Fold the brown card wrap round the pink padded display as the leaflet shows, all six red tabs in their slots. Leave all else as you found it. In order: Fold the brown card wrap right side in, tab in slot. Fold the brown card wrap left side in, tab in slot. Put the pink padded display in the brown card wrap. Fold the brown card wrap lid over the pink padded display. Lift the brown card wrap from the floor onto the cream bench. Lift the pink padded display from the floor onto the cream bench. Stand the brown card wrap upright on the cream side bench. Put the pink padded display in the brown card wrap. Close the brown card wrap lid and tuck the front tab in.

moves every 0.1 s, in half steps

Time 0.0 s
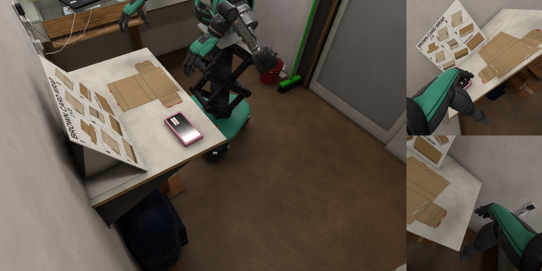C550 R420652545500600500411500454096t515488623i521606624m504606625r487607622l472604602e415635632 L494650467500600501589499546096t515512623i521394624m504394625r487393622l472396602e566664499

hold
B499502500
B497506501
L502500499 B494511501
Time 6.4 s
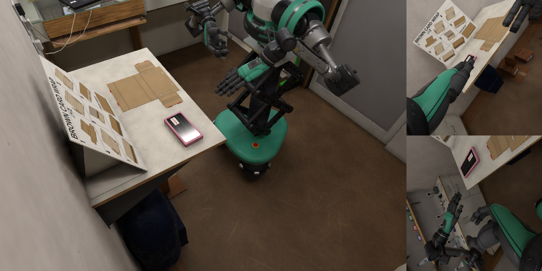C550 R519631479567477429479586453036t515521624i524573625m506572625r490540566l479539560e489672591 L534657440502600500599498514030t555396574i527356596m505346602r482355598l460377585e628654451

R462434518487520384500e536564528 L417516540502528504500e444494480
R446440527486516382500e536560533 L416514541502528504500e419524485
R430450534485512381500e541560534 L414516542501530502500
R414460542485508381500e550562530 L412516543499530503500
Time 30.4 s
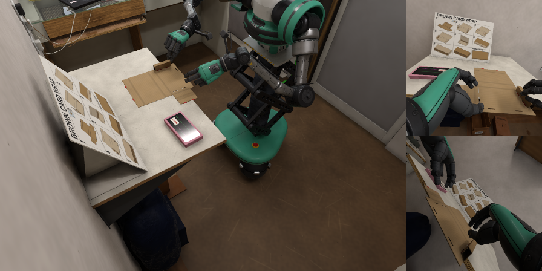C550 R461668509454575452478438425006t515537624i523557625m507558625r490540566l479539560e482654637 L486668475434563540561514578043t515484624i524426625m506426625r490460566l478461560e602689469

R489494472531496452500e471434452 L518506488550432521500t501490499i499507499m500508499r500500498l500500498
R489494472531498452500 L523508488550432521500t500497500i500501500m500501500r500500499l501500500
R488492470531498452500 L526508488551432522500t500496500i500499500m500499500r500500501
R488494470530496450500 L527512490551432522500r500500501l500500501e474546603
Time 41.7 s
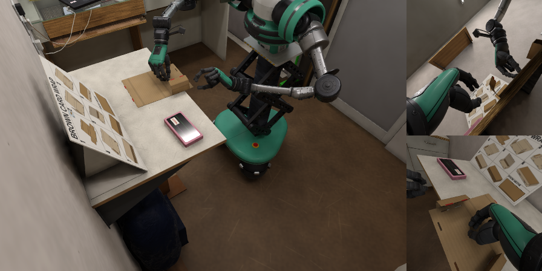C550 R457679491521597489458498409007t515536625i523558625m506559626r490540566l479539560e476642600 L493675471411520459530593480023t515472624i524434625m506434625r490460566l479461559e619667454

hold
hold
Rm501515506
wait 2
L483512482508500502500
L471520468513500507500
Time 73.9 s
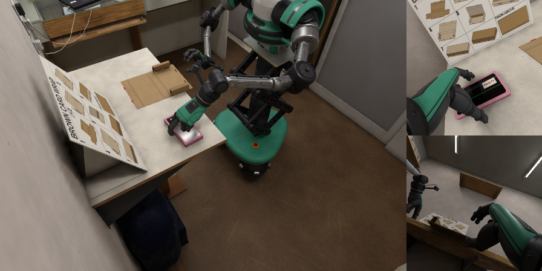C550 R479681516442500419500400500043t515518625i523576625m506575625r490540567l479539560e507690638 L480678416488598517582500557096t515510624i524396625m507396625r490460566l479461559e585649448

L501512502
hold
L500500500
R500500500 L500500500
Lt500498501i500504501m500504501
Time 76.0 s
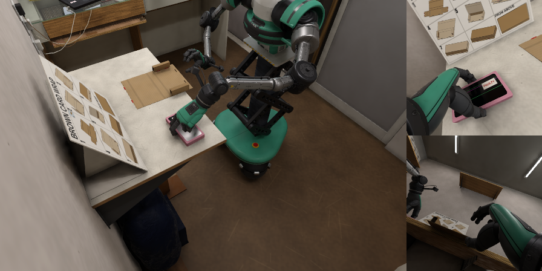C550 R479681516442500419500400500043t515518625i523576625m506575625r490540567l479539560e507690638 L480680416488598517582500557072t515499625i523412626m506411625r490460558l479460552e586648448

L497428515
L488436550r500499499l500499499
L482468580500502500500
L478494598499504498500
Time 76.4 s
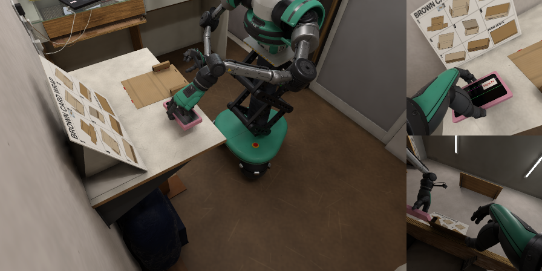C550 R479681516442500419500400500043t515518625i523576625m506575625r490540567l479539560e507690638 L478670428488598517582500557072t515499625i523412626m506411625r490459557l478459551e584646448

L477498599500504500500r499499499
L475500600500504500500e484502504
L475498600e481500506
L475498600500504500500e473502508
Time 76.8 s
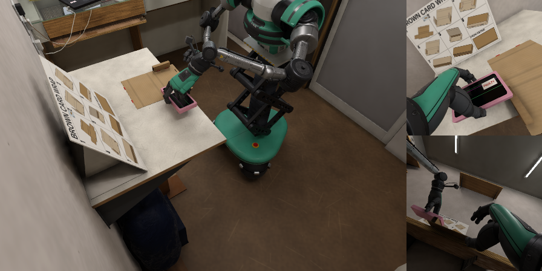C550 R479681516442500419500400500043t515518625i523576625m506575625r490540567l479539560e507690638 L473670449488598517584501555072t515499625i523412626m506411625r490458556l478458551e581647449

L478498601502504499500e470504512
L477498599502504499500e465504515
L477496599500504500500e461502517
L477500599500504500500e458502518
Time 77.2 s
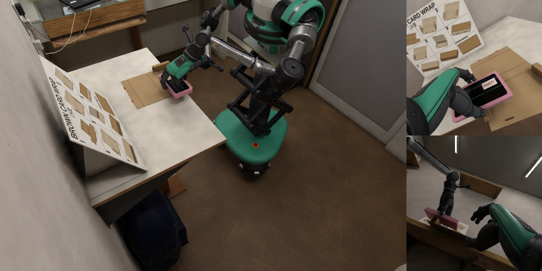C550 R479681516442500419500400500043t515518625i523576625m506575625r490540567l479539560e507690638 L468670470489598517585500552072t515499625i523412626m506411625r490458556l478458551e574647452

L477498599500504500500
L478498589
L482500576500502500500
L487506555500502500500
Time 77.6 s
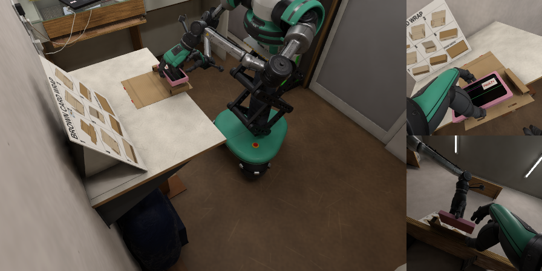C550 R479681516442500419500400500043t515518625i523576625m506575625r490540567l479539560e507690638 L464669488489598518586500551072t515499625i523412626m506411625r490458556l478458551e566648456

L491512539
L497512520
L499504507
hold
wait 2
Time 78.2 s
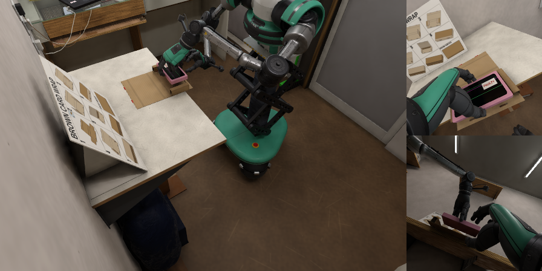C550 R479681516442500419500400500043t515518625i523576625m506575625r490540567l479539560e507690638 L463671491490598518586500550072t515499625i523412626m506411625r490458556l478458551e563649458

L494510497
L488520495
L489528497
L493526499
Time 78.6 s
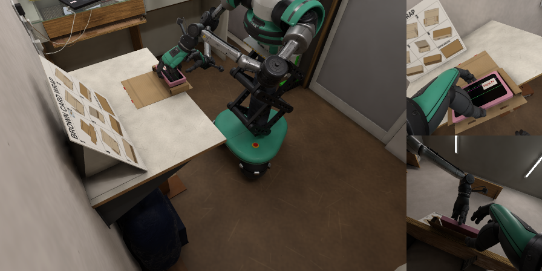C550 R479681516442500419500400500043t515518625i523576625m506575625r490540567l479539560e507690638 L462675491490598518586500550072t515499625i523412626m506411625r490458556l478458551e563650459

L497526499
L500522500
L500518500
L500514500
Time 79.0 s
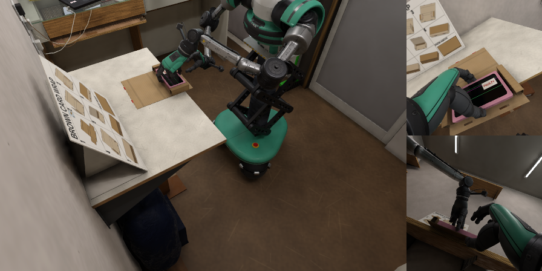C550 R479681516442500419500400500043t515518625i523576625m506575625r490540567l479539560e507690638 L461680491490598518586500550072t515499625i523412626m506411625r490458556l478458551e563653459

hold
hold
R483498489 Lt500476500i499512500m500511499r500499499
R463498477 Lt500492501i500504500m500504500r500499500
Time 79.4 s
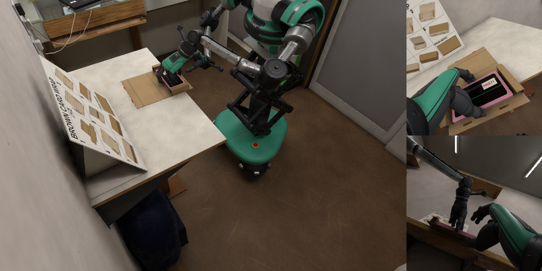C550 R479681516442500419500400500043t515518625i523576625m506575625r490540567l479539560e507690637 L461681491489598518586500550072t515499625i523412625m506411625r490458556l478458551e564653459

R452498471 L500498500t500501500i500499500m500499500r500501500
R454498470 L500492500t500501500i500499500m500499500r500501500
R458498473 L501478502t500501500i500498500m500498500e496484497
R463498477 L501466502t500502500i500498500m500498500
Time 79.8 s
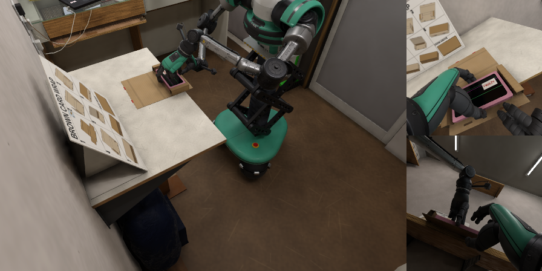C550 R468681509442500419500400500043t515518625i523576625m506575625r490540567l479539560e503690631 L461679491490598518586500550077t515501625i524410625m506409625r490459556l478458551e563652459

R467498481 L502472499t500505500i500493500m500493500r500500501l500501501
R473498483500500500500 Lt500508499i500490500m500489500r500501504l501502503
R484500491 L500498500l501502505
Lt500502500i500495500r500501506l500500504
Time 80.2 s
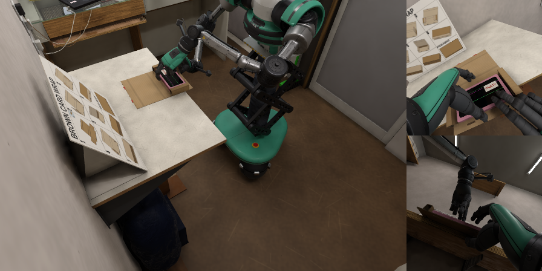C550 R462681506442500419500400500043t515518625i523576625m506575625r490540566l479539560e501690627 L461676491490598518586500550094t515509624i524399625m507399625r490460560l479461554e563650459

Ll500500502
Lr500500504l500500502
Rt500504500i500498500m500497500 L499496498r500500502
Rt500510500i500492500m500492500 L488480486504500503500r500500502l500500502
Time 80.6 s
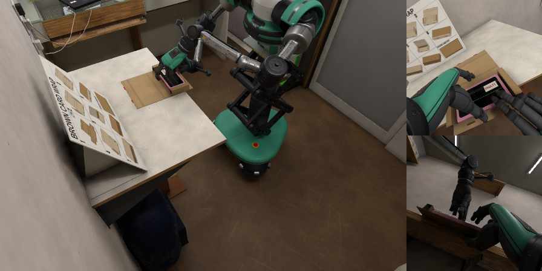C550 R462681506442500419500400500042t515519625i523576625m506575625r490540567l479539560e501690627 L461675491490598518586500550096t515509624i524397625m507398625r490460564l478461557e563650459

Rt500513500i500489500m500488500 L477468469505500504500
Rt500512500i500489500m500488500 L463476454506500506500l501500502
Rt500505500m500495500 L455494442507500508500
Rt500499499i500495500m500496500 L450506438507500510500
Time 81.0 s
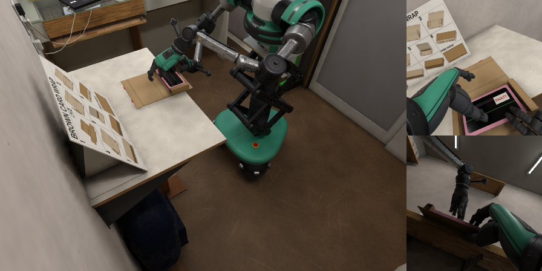C550 R462681506442500419500400500018t515530625i524563625m506562625r490540567l479539560e502690627 L454671482486597522586501550095t515508624i524397625m507398625r490460566l479461559e561649460

Rt500504499i500500499m500499500r500500499 L450508438507498510500
R500498500t501510497i500498499m500496498r500500498l500500499 L450512438506498511500
Rt501517495i499495498m500494497r500500497l500500497 L455520442505500509500
Rt502523493i499492498m500491496r500500497l501500497 L471536463504500507500
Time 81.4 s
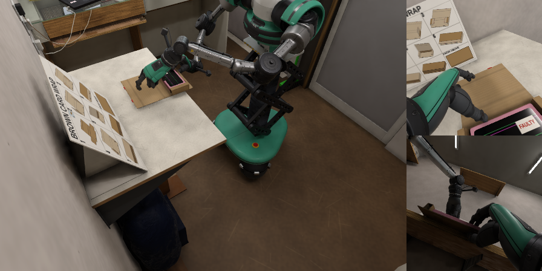C550 R462681506442500419500400500016t515531624i524562624m506561625r490540565l478539558e501690627 L443674470480594526586504551096t515508624i524397625m507398625r490460566l479461560e557649463

Rt502522493i499492498m499490496r500500497 L487548484e502514504
Rm499490496r500500497l501501498 L497544495
Rt502520493l500500498 L501530497
Rt501519494i499493498m500492497r500500497l500500498 L501518502
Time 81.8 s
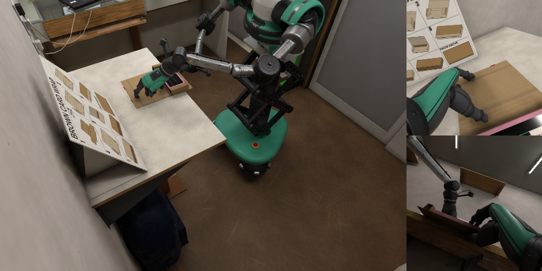C550 R462681506442500419500400500015t515531625i524561625m506560625r490541563l479540556e501689627 L441681468479594527586505551096t515509624i524397625m507398625r490460566l479461560e557652464

Rt502519494i499496498m500494497r500500497l500500498 L501510502
Rt502517495i499497499m500495498l500501498
Rt502516495r500500497l500501498
Rt501512496i500498499m500496498r500500498
R504500503t500504499i500499499m500499499r500500499l500499500
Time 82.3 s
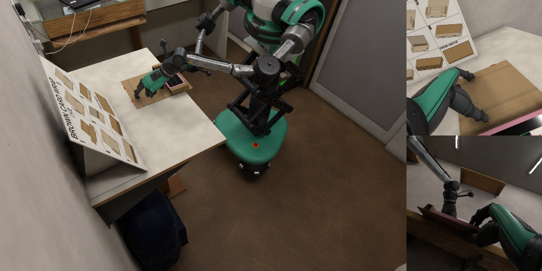C550 R462681506442501419500400499016t515530625i523561624m506560625r490542560l479541553e501689627 L442682468479594528586505551096t516509624i524397625m507398625r490460566l479461560e557652464

R506502503t500499500i500501500m500501500r500499501l500499501 Lt498499500
R506502503i500501500m500501500 Lm499500500
Rt500499500i500502500m500502500 Lt498498500
Rt500498500i500502500m500502500
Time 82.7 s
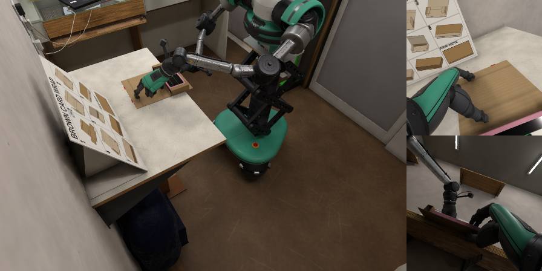C550 R463681507442500419500400500019t515528625i523563624m506562625r490541561l478540554e502690627 L442682468479594527586505551096t516509624i524397625m506398625r490460566l479461560e557652464

Ri500502500 Lt498497500
Ri500501500
Ri500499500 Lt498495501
hold
R496500497r500501500 Lt498495501
Ri500499500
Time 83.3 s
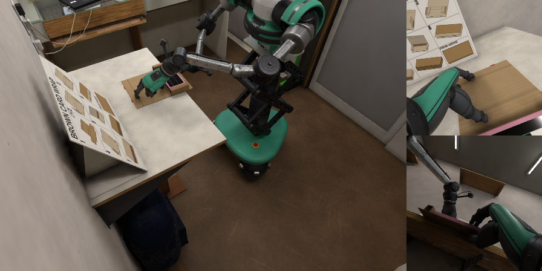C550 R463681506442500419500400500022t514527625i523563624m506564625r490542561l478540554e502690627 L442682468479594528586505551096t516509623i524397625m506397625r490460566l479461560e557652464

hold
R499500498r500500501
hold
Rt501507500i500498501m500495500r500498505l501499506 Lt497495501m500501501
L497510499
Rt500507500i500497501
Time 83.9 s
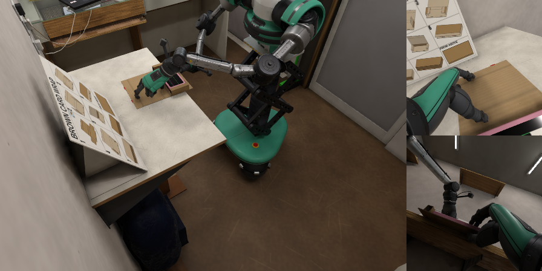C550 R463681506442500419500400500017t515529625i523562625m506561626r490541565l479539559e502690627 L442682468479594527586505551096t515509623i524397625m506397626r490460566l479461560e557652464

Rt501505498i500500499m500499499l500500501
Rt501509497i500498499m500497498r500500498l500500498
Rt500506499i500497500m500497500r500500501l500501500
Rt500507499i500496500m500497500r500500501l500500501 L500512500
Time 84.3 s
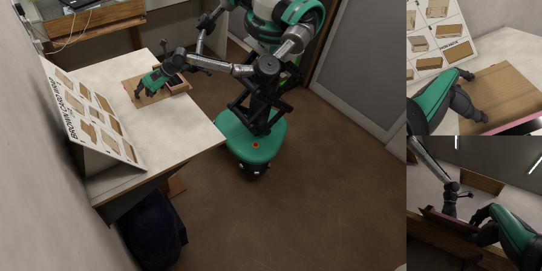C550 R463681506442500419500400500016t515530625i524561625m506561625r490541565l479539559e502690627 L442682468478594527586505551096t515509623i524397625m506398626r490460566l479461560e557652464

Rt501509498i500498499m500497499l500500501
Rt502516495i499495497m499494496r500500497l500500497 Lm500501500
R496494497505500493500t502515496i499495498l501500497
R494478497512500480500t501513496m500494497 Lm500501499
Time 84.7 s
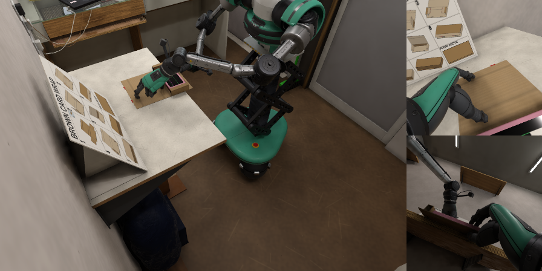C550 R463680506442504419496400497015t515531625i524561625m506561625r490541564l479539557e502690628 L442682468479594527586505551096t515509623i524397625m506397626r490460566l479461560e557652464

R491466496516500471500t502516495m500494498r500500497l501501497
R490462494519500467500t502518494i499495498r500500497
R489462492520500466500
R486462492520500466500m500493497r500500497l500500498 Lm500499500
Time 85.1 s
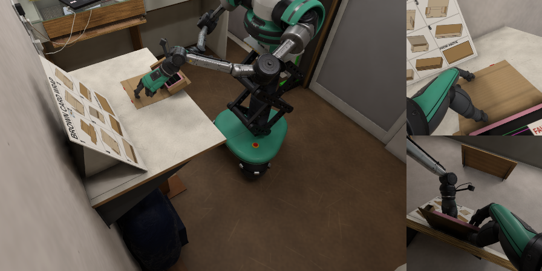C550 R461674505446529421473405484015t515531625i524561625m506561625r490541561l479540554e504690631 L442681468479594528586504551095t515508624i524397625m506398625r490460566l479461560e557651464

R485464490519500467500i499494498l500500498e466476496
R483468489519500467500t502518494r500501497l500500498e448456492
R479472486520500466500t502519494i499493498m499492497r500501497l500501498
R476474486521498463500 Lt496496500
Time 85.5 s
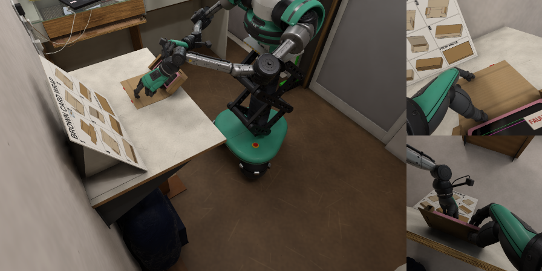C550 R458669504454548425454415474015t515531625i524561625m507561625r490541558l479540552e495683629 L442681468479594528586504551095t515508624i524397625m506398625r490460566l479461560e557651464

R479482486520498469500r499501498 L496512497
R485488490514500479500t503519494l500501499 L490500494
R492492493507500487500i499494498r499501499 L479496486
R495496496505500493500t503518494 L467498481
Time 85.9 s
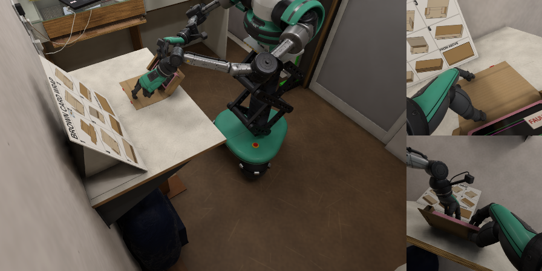C550 R455666502464562431440427466015t514531625i524561625m506561625r490542556l478542551e489676627 L439681466479594528586504551092t512505624i524397625m506398625r490460566l479461560e555650465

R495496498505500493500 L469504485t500499500
R491496496506500490500 L483512493t502503501
R486496492511500483500 L496514497t503504501
R479494486515500474500 Lt503503500
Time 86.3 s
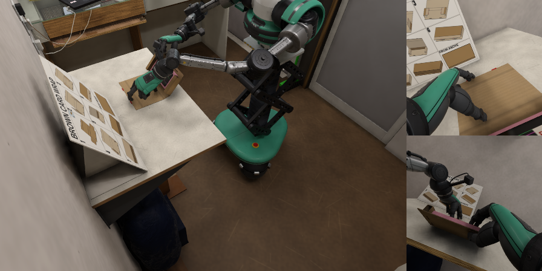C550 R454665501469568433435433463015t514531624i523560625m506561625r489542556l478542551e486672625 L435681464478594527586505551094t514506625i524397625m506398625r490460566l479461560e551649469

R470496482520500469500 Lt502503499
R464500481520502466500
R461504478522502465500t503520493r500501500 Lt501504499
R460508476524500464500e479458452
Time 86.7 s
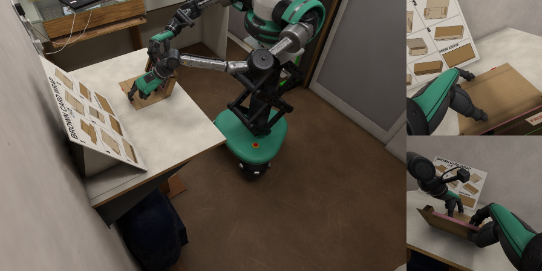C550 R448663498488582445421458455014t515531624i524561625m506561625r490543556l478542551e481664617 L436681464478594527586505551094t515507624i524397625m506398625r490460566l479461560e551649469

R460510476524500464500t503521493i499493498m499491496e482458451 Lt501504498
R461512478521502463500t503521493i499491497m499490495 Lt501504498
R461516478522502465500t502522493i498490497m499489495
R461520478522502465500m500489495 Lt501501500
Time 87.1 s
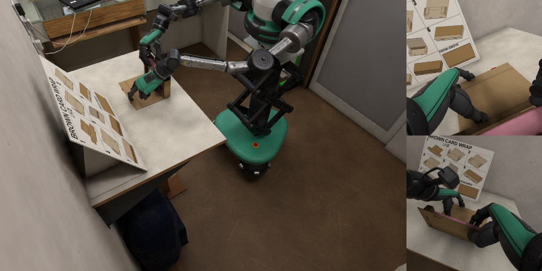C550 R442663494510590457414486450014t516532624i523561625m506561625r490544556l478542550e478655606 L436682464478594527586505551095t515507623i524397625m506398625r490460566l479461560e551649469

R467524481519502472500 Lt501500500
R478524489511502483500 Lt502498501
Lt501497501
hold
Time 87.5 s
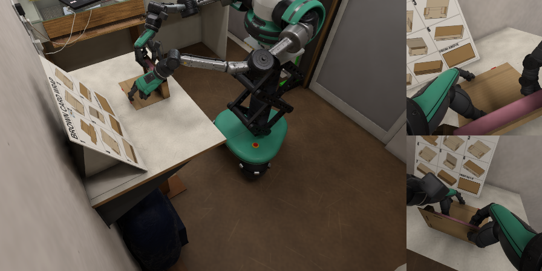C550 R440663493520591463414499450014t516531624i523561625m507561625r490544556l478542550e478651598 L436681464479594527586505551094t516506624i524397625m506398625r490460566l479461560e551649469

hold
hold
R499514503497502506500t501521493i499492497m499491496 L496500500t500497501i500504500m500507500
R508506507491502516500 L496486502t500498501i500510500m500512501
R516502512487502523500 L499456503491496509500i500510499m500513500
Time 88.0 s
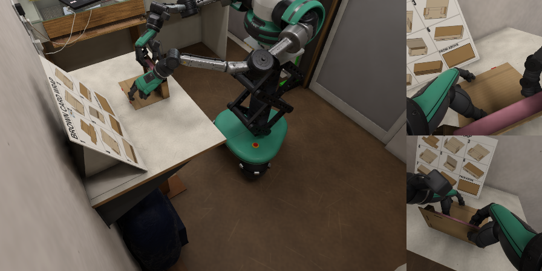C550 R440663493517591461414495450014t516532624i523561625m506561625r490544556l478542550e478653601 L436681464479594527586505551089t515505624i524401626m506401625r490460566l479461560e551649469

R522500515484502525500 L507428505483492518500t500501499i500510499m500512500
R526500518483502527500 L513414507478490523500t500502500i500511500m500512500e532484467
R530502518482500530500 L513414507478490523500i500513500m500512500
R534504520478500535500 L511416508479490520500i500513500m500512500
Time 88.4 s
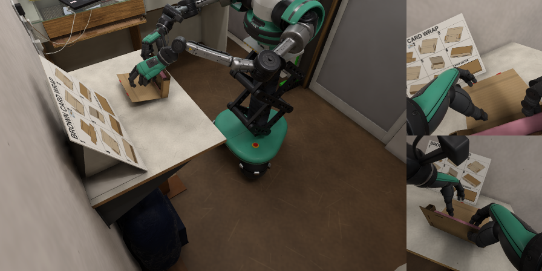C550 R445663496497587450417470453014t516532624i523562625m506561625r490543556l478542550e478658611 L437665465464592513581524554073t515506625i524418625m506420625r490460566l479461560e557646462

R537512523475500538500e517540561 L509418509479492520500t500501500i500512500m500511500
R540516524474500544500 L511418508477492521500t500502499i500505500m500505500
R542520523473500547500 L514420508477492521500i500504500m500504500
R542524523470500546500 L518422513476492518500t500495501m500503499
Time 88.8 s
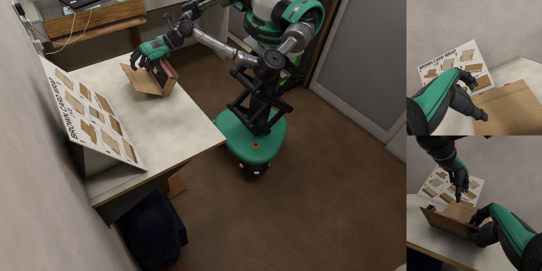C550 R452665500472572437431439461014t516532624i523562625m506561625r490543556l478542550e484668623 L438647466450586496572544553064t515508624i524428625m506429625r490460566l479461560e559643460

R537528521470500546500t500520493i499490496m499489495 L520428516475494513500t500481503i499509498m500509497r500499498l500500498
R534532520470500546500e562574535 L517456514484496504500t500495500i500502500m500501500r500500501l500501500
R530536518473500547500 L512486509494500497500t500495499r500500501
R524538514474500544500e568566516 L508504507501502493500t500498498m500496502l500500501e503488496
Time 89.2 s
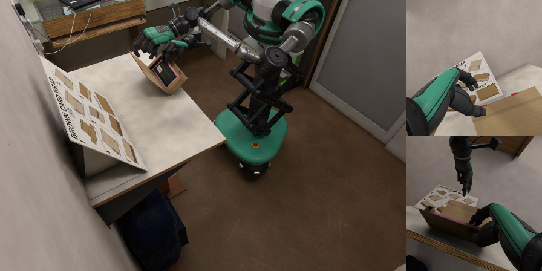C550 R459670504453545425456413475014t514532624i524561625m506561625r490543556l478542550e496683630 L442637468446583485568554549050t515498625i523432625m506433625r490460566l479461559e560641459

R519540510475500541500e549544507 L508508507501502493500t500493499
R516538509476500540500t501521493i498490497m500488495e525522500 L507508505502500492500t500490499
R515536506477500537500e509510491 L506510506502500492500t500487500
R509530504481500533500 L504516507502502492500t499486500
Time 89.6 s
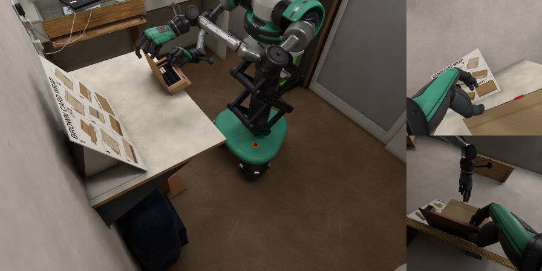C550 R462676506443518420483402490014t514532624i523561625m506561625r490543556l478542550e503689631 L443639469450586486571549549040t516487624i523431625m506432625r490460566l479461560e560639459

R505524502483500527500 L504518507502502492500t500493500i500503500m500503499
R503518501488500520500 L504518507505502493500t501484497i499509498m500508497r500500497l500500498
R503514501492500514500 L505518509505502493500t500497500i500499500m500499500r500500499l501500500
R501506502495500507500t501520493i499491497m499490495 L517518514503500494500t500496499i500499500m500499500
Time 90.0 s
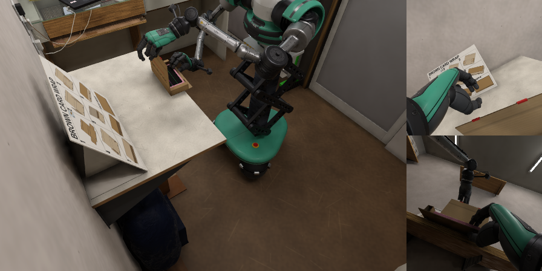C550 R463680506442501419499400499014t514532624i523561625m506561625r490543556l478542550e502690628 L444643471455589489575544550020t516472623i523437624m506436624r490460565l479461559e560640459

R500502500 L529520520503500494500t499503501i501495501m500495501r500500502l500500501
L538522525505502493500m500498501r500500501
L538524527506502490500
L534526529507502487500
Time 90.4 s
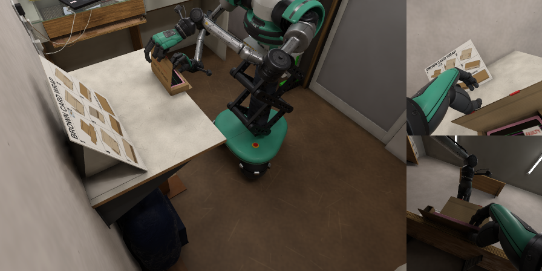C550 R463680506442500419500400500014t514532624i523561625m506561625r490543556l478542550e502690627 L451648476460591492577539550028t515474624i524432625m506431625r490460566l479461560e563642457

L530528529508502486500
L524534528509504484500
L519538526510504481500t500501501
L512540523510504481500
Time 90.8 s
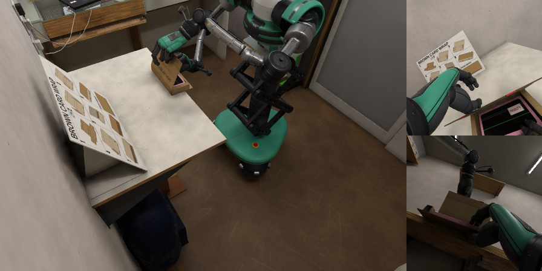C550 R463680506442500419500400500014t514531624i523561625m506561625r490543556l478542550e502690627 L457655482470595499582526551028t515474624i524432625m506431626r490460566l478461560e564644457

L507540517510502481500e491500505
L502536512509502484500
L500530512508502486500
L499518510506502490500t500502500
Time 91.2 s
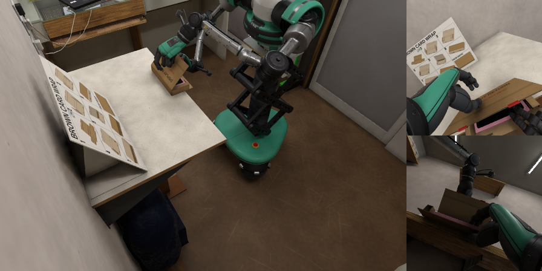C550 R463680506442500419500400500014t514531624i523561625m506561625r490543556l478542550e502690627 L459662485482598505585513551027t515474625i524432625m506431626r490460566l478461560e562645458

L500508504
hold
Lt501503500
hold
hold
